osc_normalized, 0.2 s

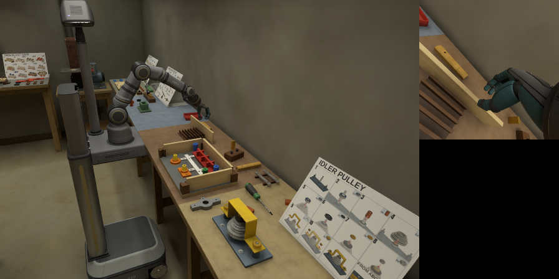R 584 43 131, 0 -2 -100, 100 4 0, 22, tips 13 22 105, 17 56 105, 3 57 105. Base. Camera -86 -1513 765, 38 82 -42, 91 -41 2

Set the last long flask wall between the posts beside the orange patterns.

[0.019, 0.131, -0.066, 0.017, 0.007, -0.005, 0.45, 0.000, 0.000, 0.000, 0.000, 0.000, 0.000, 0.000, 0.000, 0.000, 0.000, 0.000, 0.000]
